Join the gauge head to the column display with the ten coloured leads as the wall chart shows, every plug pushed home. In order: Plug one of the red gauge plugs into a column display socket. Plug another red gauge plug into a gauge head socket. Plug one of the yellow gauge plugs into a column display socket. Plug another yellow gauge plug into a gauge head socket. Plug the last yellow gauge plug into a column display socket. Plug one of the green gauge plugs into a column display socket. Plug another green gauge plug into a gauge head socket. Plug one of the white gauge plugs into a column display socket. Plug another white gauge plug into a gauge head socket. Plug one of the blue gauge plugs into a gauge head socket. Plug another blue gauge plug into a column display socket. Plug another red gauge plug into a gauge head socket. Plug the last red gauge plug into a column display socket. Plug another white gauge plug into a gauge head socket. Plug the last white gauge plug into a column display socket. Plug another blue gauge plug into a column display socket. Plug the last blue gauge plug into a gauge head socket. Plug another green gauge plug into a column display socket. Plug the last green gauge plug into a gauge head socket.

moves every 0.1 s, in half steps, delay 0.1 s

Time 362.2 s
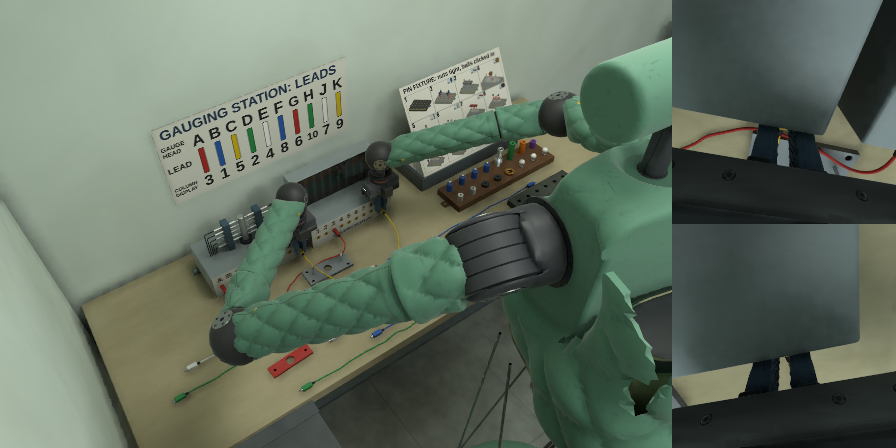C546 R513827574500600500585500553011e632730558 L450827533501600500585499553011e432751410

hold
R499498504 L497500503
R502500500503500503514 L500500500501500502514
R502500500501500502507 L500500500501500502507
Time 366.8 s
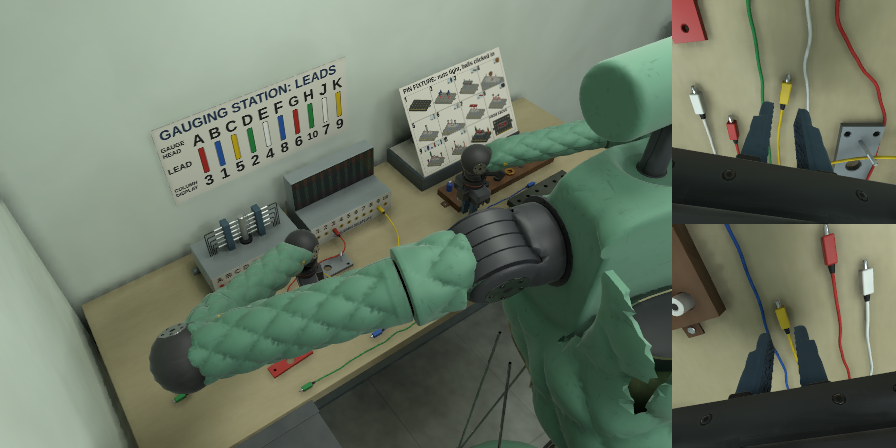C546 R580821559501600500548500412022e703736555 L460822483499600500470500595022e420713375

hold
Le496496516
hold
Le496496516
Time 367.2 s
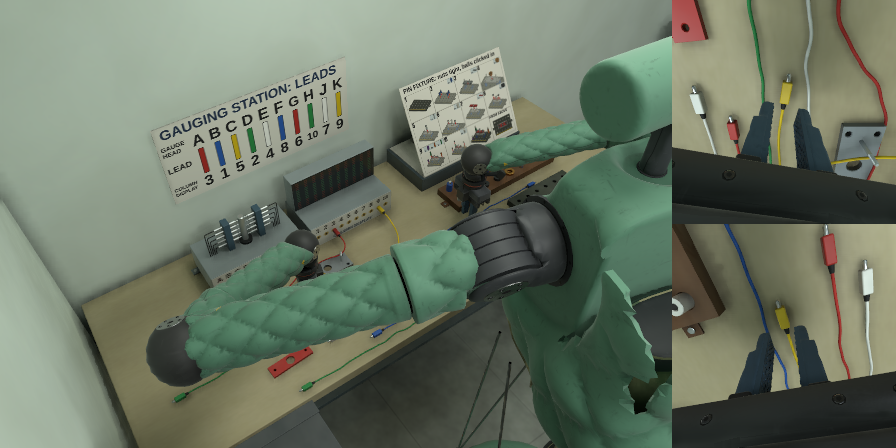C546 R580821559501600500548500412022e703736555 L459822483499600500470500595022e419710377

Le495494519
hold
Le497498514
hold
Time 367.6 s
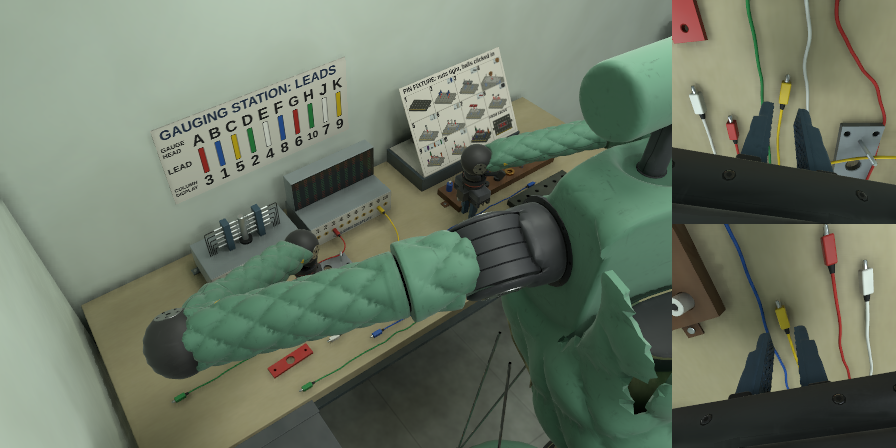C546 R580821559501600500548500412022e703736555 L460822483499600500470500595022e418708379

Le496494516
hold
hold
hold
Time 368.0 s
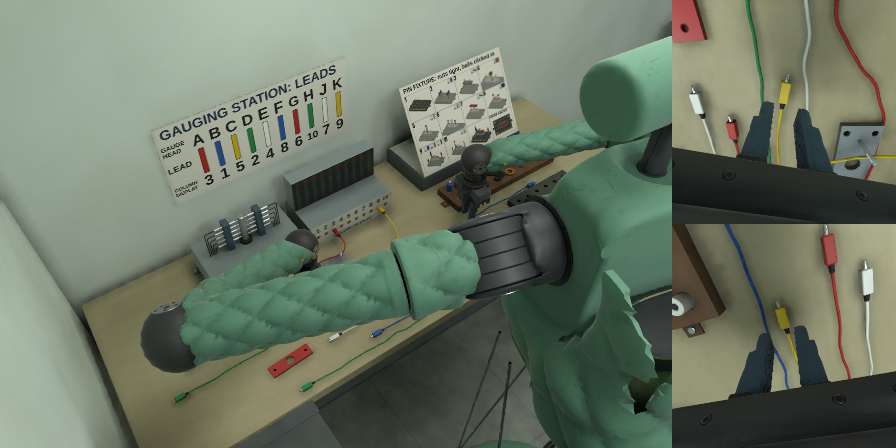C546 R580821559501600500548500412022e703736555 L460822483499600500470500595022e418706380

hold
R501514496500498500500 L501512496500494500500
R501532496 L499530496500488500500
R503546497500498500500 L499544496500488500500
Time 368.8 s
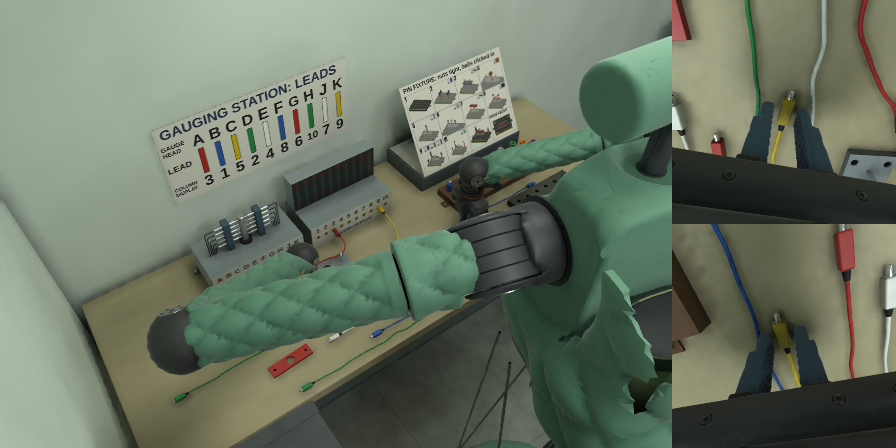C546 R580834559501600500549500413022e701742553 L459834482500600501463499593022e419712382

R504510501 L502508499
R504502499
hold
R502498499500500500478 L502496499500498500478
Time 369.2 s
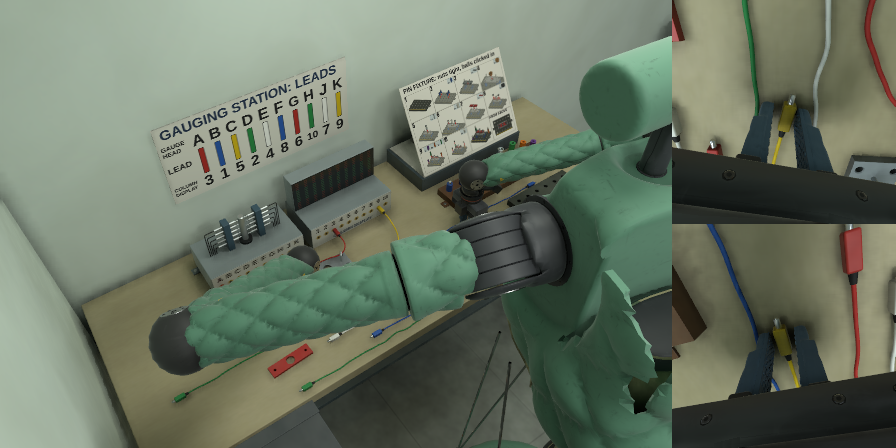C546 R580835559501600501549500413022e701743553 L459836482500600501463499593022e419713383

hold
hold
hold
hold
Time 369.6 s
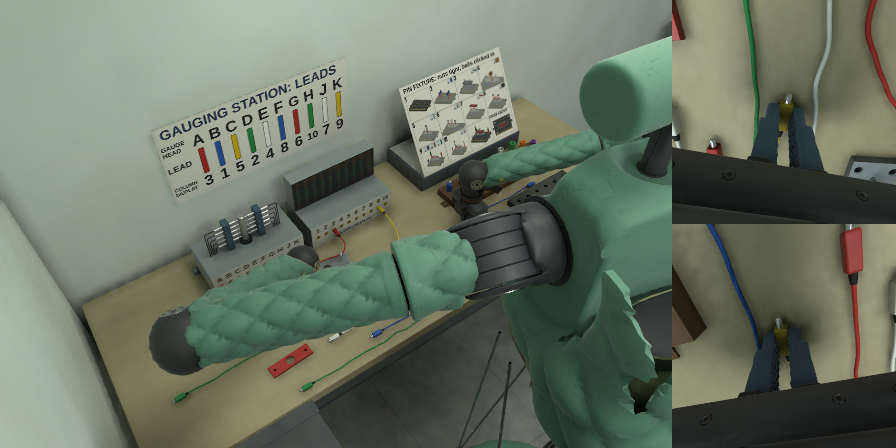C546 R580835559501600501549500413011e700743553 L459835482500600501462499592011e419713383

hold
R500470498 L502472499
R497442497500498500500 L500444498500502502500
R481420495500490500500 L491420504500510502500
R459416492500478500500 L477416511500520500500
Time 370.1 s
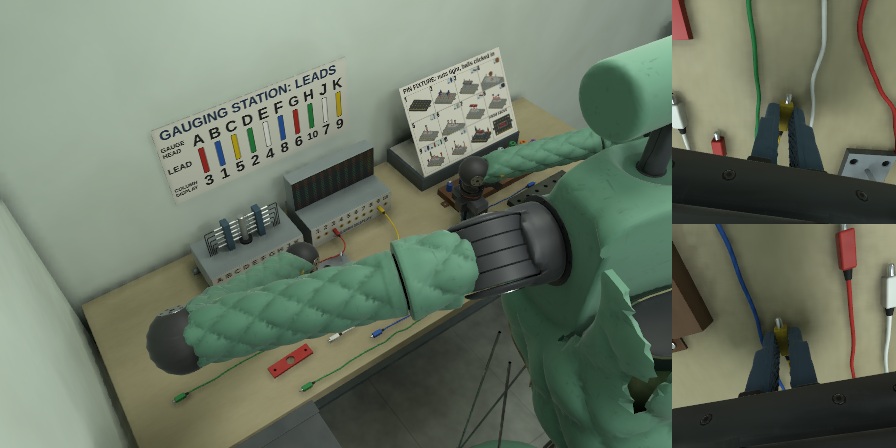C546 R579828559501600501551500414011e700739555 L459828482499600501463499593011e418708380

R425438494500460500500 L458440518500536498500
R396468495498444500500 L442470525500548500500
R375488496500434500500 L433490531500556500500
R369494496500432500500 L428496533500558500500
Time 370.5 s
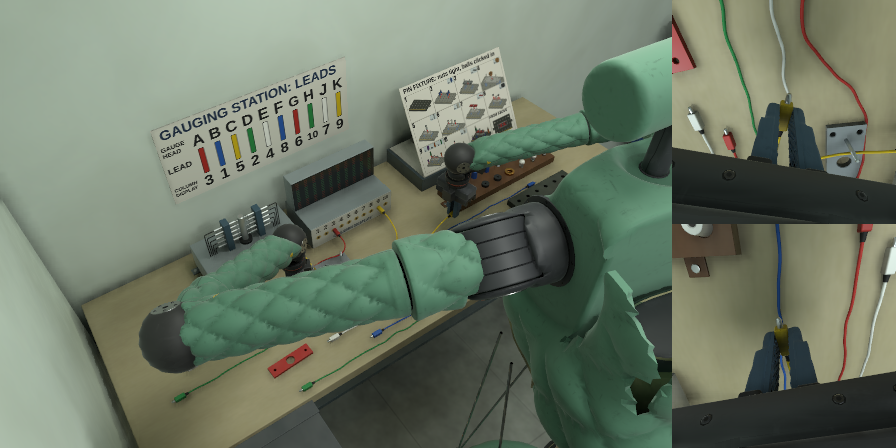C546 R561817558501600500576499435011e680734561 L448818487500600501491499600011e418704379

R372498493500432500500 L426496533500558502500
R372496491501432502500 L427494529500560502500
R372492493501430502500 L429492528500562502500e498512526
R373490495500432502500 L431492528502560500500
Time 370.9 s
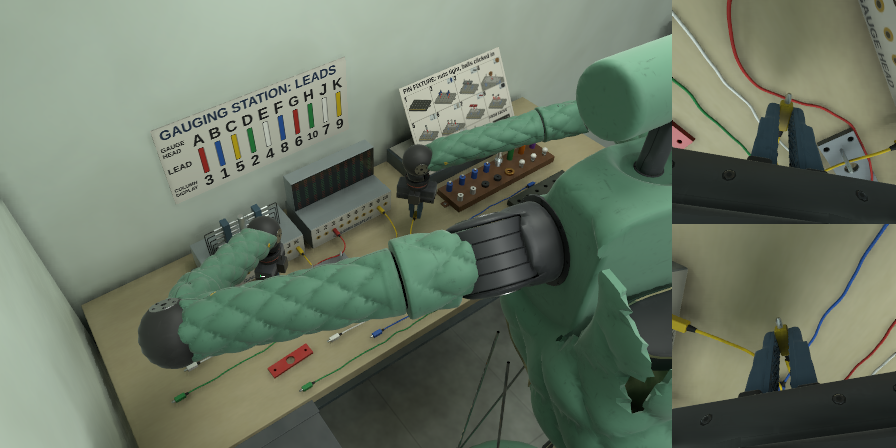C546 R532818557501600501598499480011e652731562 L431818494500600500535500594011e417705382

R370490494500432502500 L433494531502560500500
R372494493501432502500 L437498530500558502500
R387504490501436502500 L444502525500554502500
R410516490502444500500 L454508519500548502500
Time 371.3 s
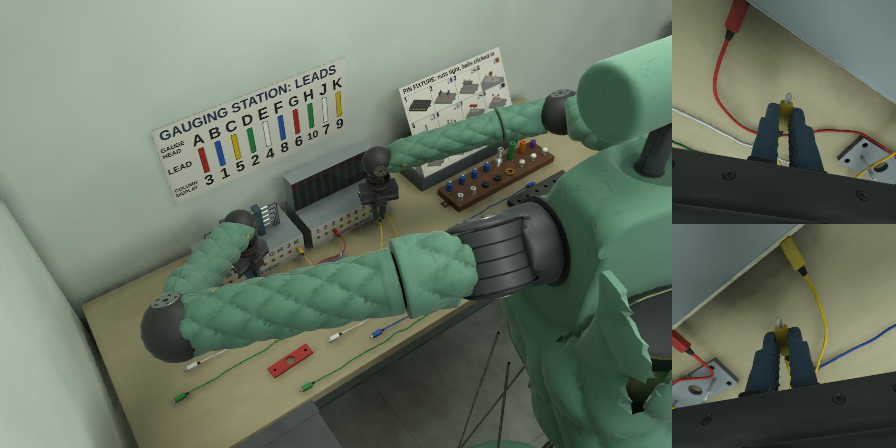C546 R504817556500600501596500530011e625729557 L417818501500600501571499571011e417707387

R442532494500460500500 L472522514502536500500
R475542500501480502500 L488534505502518500500
R495538503501492502500 L498532500500508502500
R502522500 L504520499
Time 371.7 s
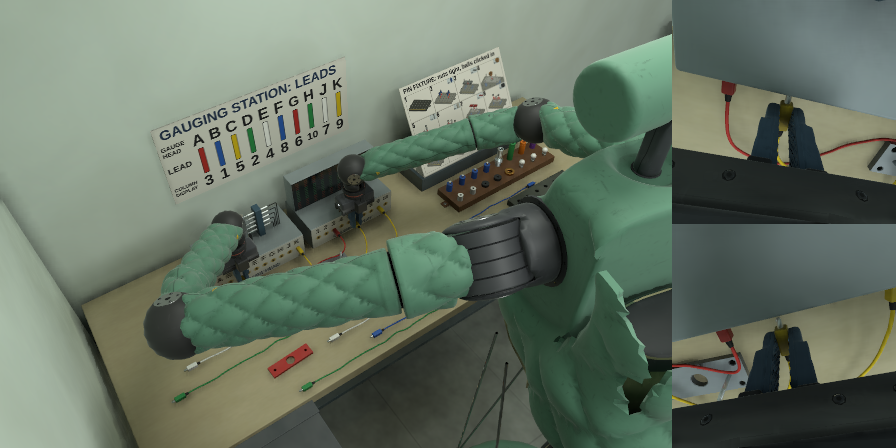C546 R492825555500600501585500552011e615732552 L410825503501600501584499554011e418711390

R504508499
L500500498
hold
hold
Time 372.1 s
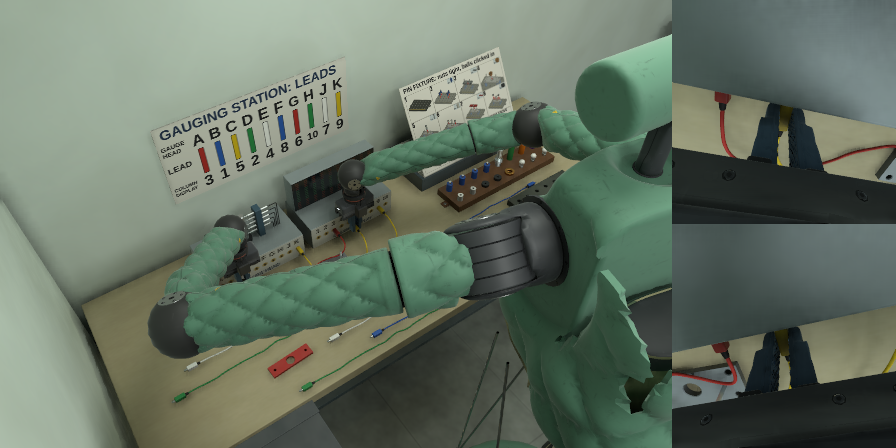C546 R492827556500600501585500553011e615732551 L411827504500600500585500553011e418712390

hold
R500496502 L501496502
R497496503 L499496504
R497496505 L499496506
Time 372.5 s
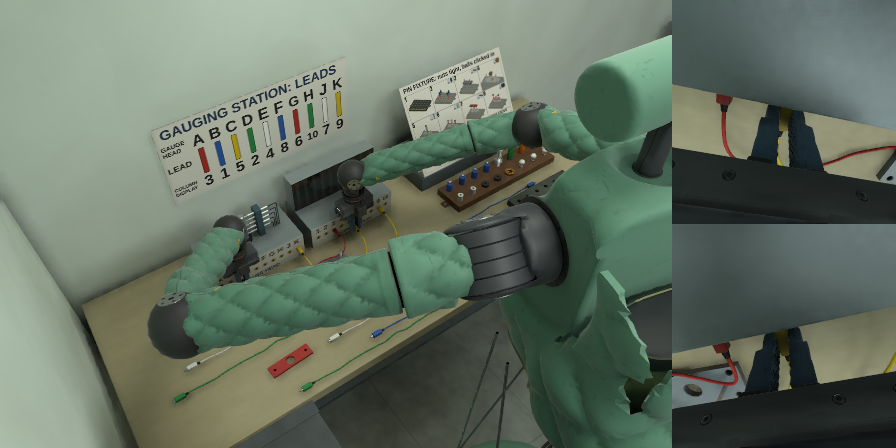C546 R492827556500600501585500553011e614732551 L410827504500600500585500553011e418712391

R496496507 L496496507
R494496507 L498498510
R494496509 L498498510
R497496512 L496496509
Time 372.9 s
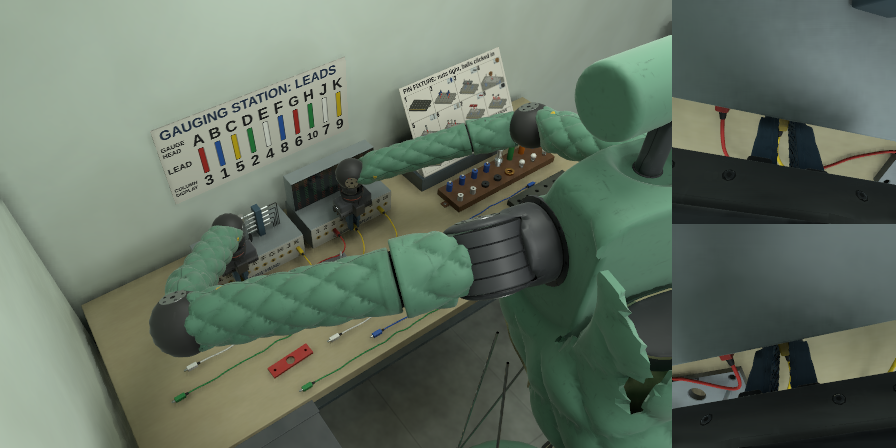C546 R490827557500600501585500553011e612732550 L409827506500600500585500553011e418713392

R495496511 L495496511
R493496511 L493498513
R493496511 L492498515
R494496507
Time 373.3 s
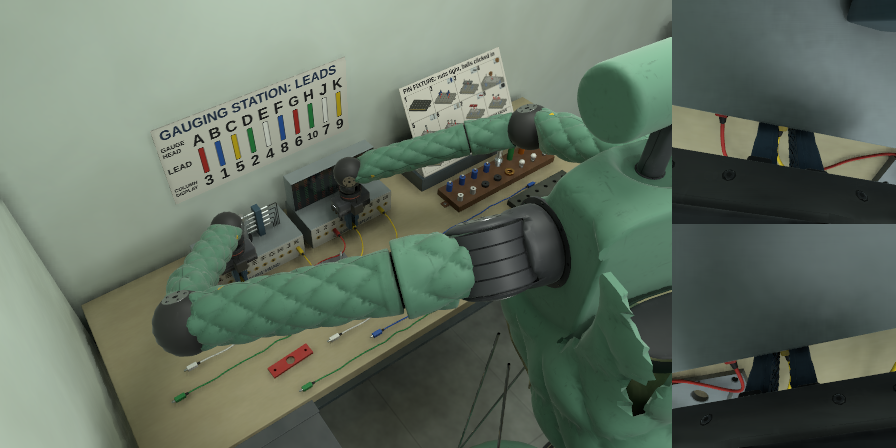C546 R490827559500600501585499552011e610733549 L409827507501600500585500553011e418714394

R497496505
hold
hold
R500496502 L499498504
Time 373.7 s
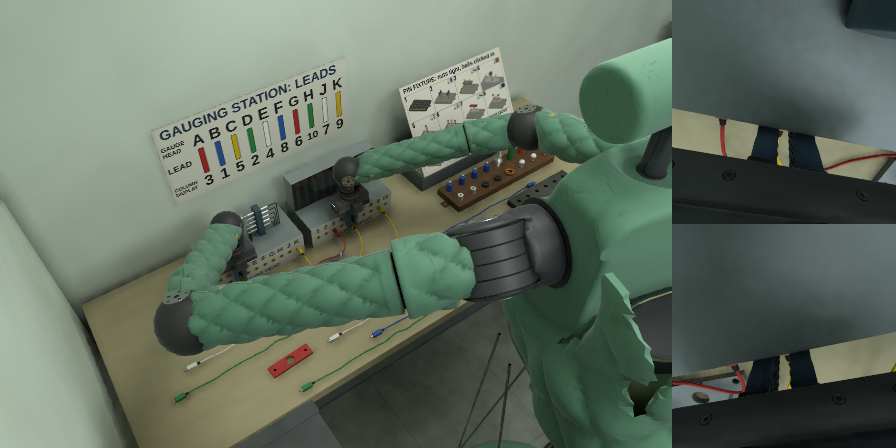C546 R489827559501600501585499553011e610733549 L409827507501600499585500553011e418715394

R500498500501500502515 L502498500504500501514
R500498498501500502507 L502498500504500501507
hold
L505498497
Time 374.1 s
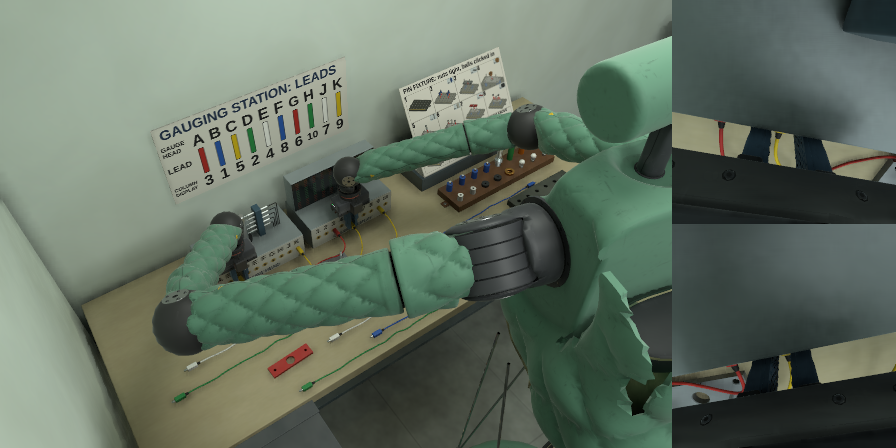C546 R489827559500600501585500552018e611733549 L408827508500600501585499553018e418714394

R505492497 L505492495
R508476492 L507478489
R513462483 L510462484
R517450471 L514452470
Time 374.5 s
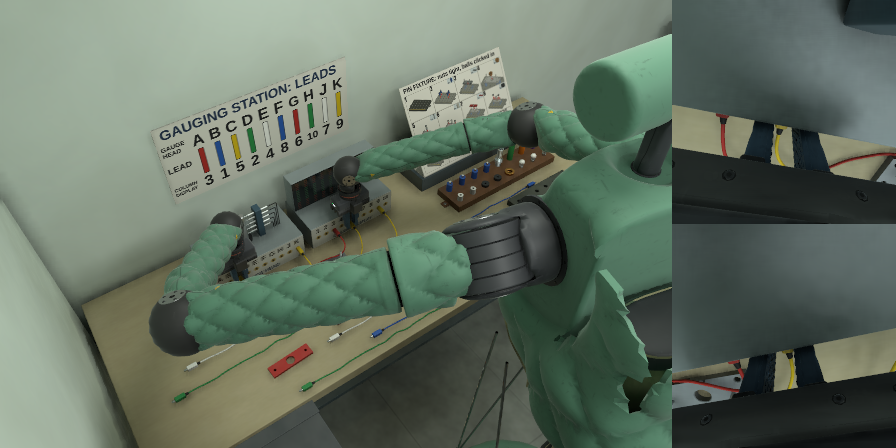C546 R490824558500600501585500552018e613730551 L409824506500600501585499553018e418711391

R520448462500502500504 L515452456498496500504
R515462456500514500500 L502466443498486500500
R511486449498528500500 L483484428500472500500
R508496436498544500500 L466496407500454500500
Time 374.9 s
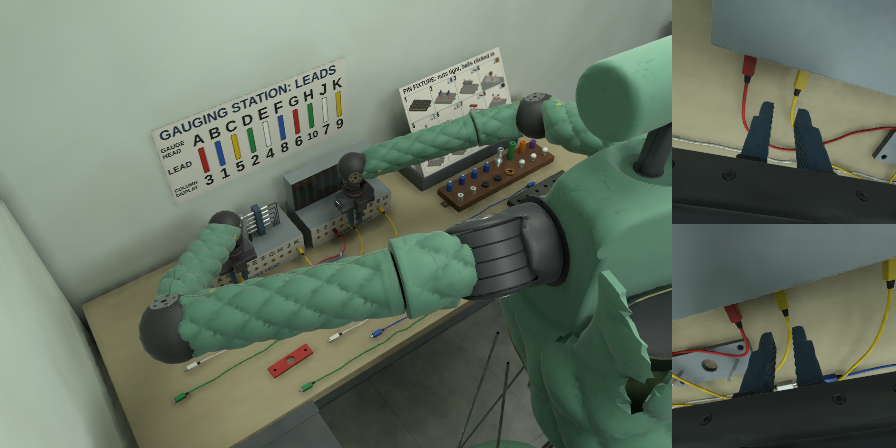C546 R493817549500600501590500544018e616728554 L409817494500600501579500562022e417703381

R511496424500556500500 L457498390500442500500
R512496420500564500500 L454500379500436500500
R514498421500566500500 L454498377500434500500
R513500423500566500500 L455498382500434500500
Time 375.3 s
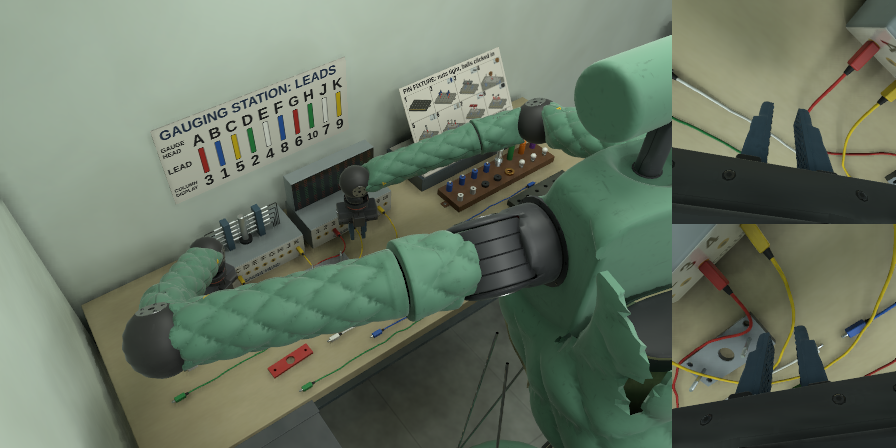C546 R495817533500600501600500501022e618732553 L399818470500600501544500590022e419689367

R511500424500564500500e489544477 L453498383500434500500
R508500426498564500500 L453496385500434500500
R507500421498566500500 L451492383500434500500
R507500421500566500500 L452494381500434500500e512466470
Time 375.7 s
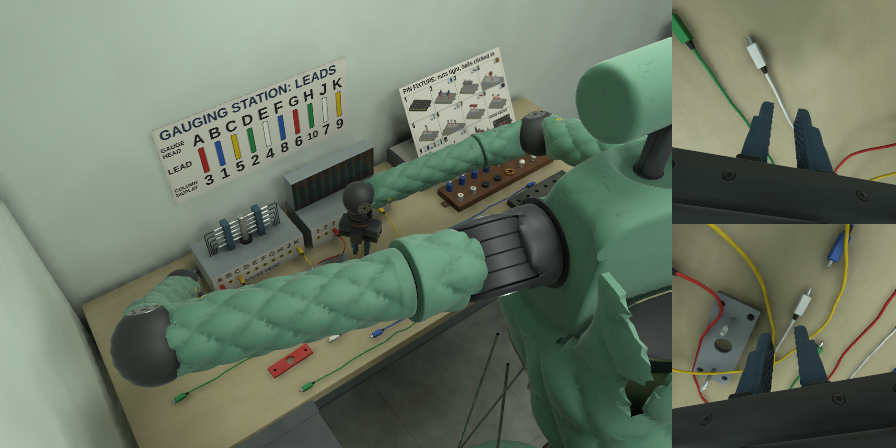C546 R497817517501600501589500455022e618740549 L389818445499600500496500600022e422675357

R509504424500564500500 L454500385500436500500e511478474
R508510434500560500500 L461508402500440500500
R509514449500552500500 L472516421500448500500
R506510467500536500500 L482512450500462500500
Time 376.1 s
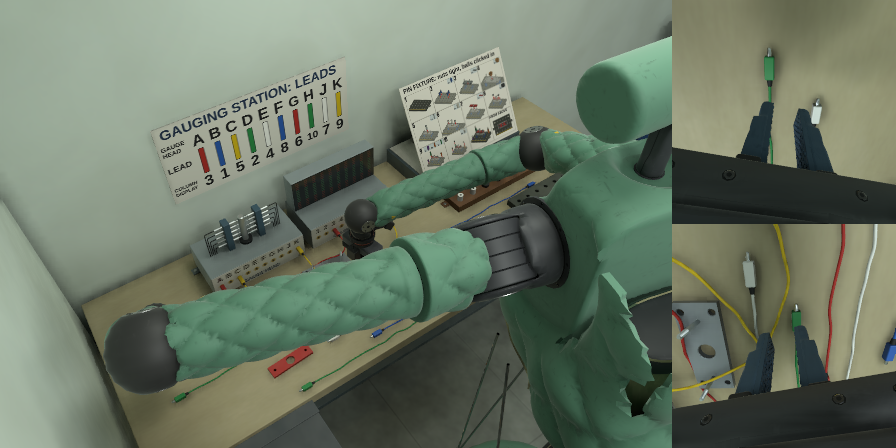C546 R498819503501600500562499421022e617749544 L381820425500600501454499589022e425669352

R502506484500520500500 L492504473500478502500
R501502496500508500500 L499500489
L503498495
R504496499 L505496497500500500500
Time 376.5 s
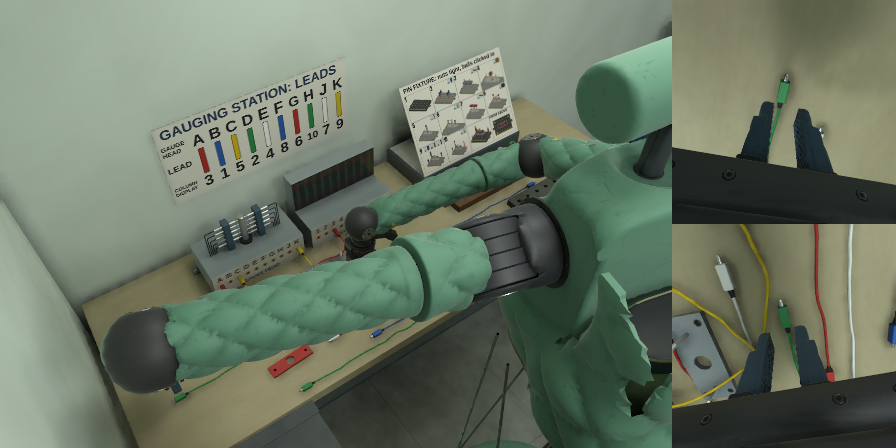C546 R498821501501600500554499416022e617751543 L379821421499600500446499584022e425668352

hold
R503500497 L502498499
R502514499 L502514499
R502530499500502500500 L502530499
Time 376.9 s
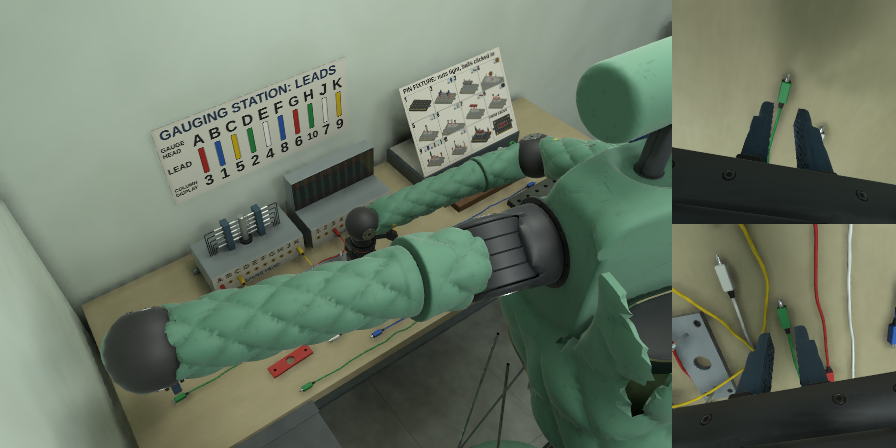C546 R498822501501600500554499416022e617751542 L379823421499600500445499584022e425669352

R502542500 L502544499
R502544500 L500548500500498500500
R502538499e491526479 L500542498
R503528497e490522481 L503530497
